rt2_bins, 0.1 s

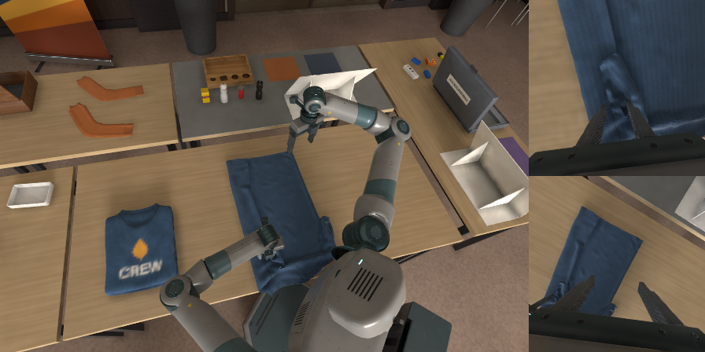R 424 -535 311, 0 0 -100, -42 -91 0, 100. L 328 -142 28, -4 -4 -100, -70 -71 6, 46. Base. Camera 246 175 1253, 21 -46 -86, -85 -52 7

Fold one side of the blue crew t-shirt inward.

0 128 128 128 128 128 128 57 128 128 128 128 128 128 163 128 128 128
